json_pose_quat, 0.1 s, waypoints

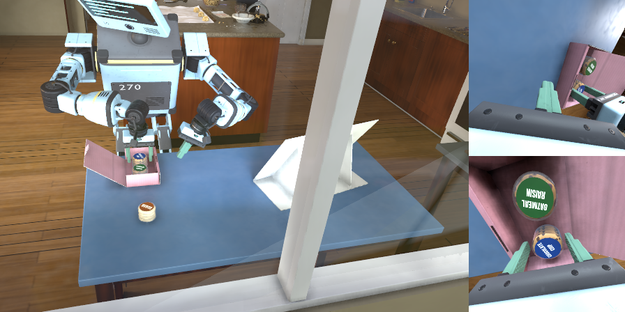R 515 -30 37, -10 0 -99, 0 -100 0, 70. L 553 121 68, 0 -50 -86, 0 -86 50, 0. Base. Camera 1836 -43 882, -81 24 -53, 23 97 8
{"right": {"position": [0.515, -0.030, 0.037], "rotation": [0.000, -0.999, -0.002, 0.051], "gripper": 0.070}, "left": {"position": [0.553, 0.121, 0.068], "rotation": [0.260, 0.966, 0.001, 0.001], "gripper": 0.000}, "base": [0.000, 0.000, 0.000]}

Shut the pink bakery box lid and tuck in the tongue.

{"right": {"position": [0.514, -0.030, 0.070]}, "left": {"position": [0.553, 0.122, 0.068], "rotation": [0.259, 0.966, 0.002, 0.001], "gripper": 0.002}, "base": [0.000, 0.001, 0.000]}
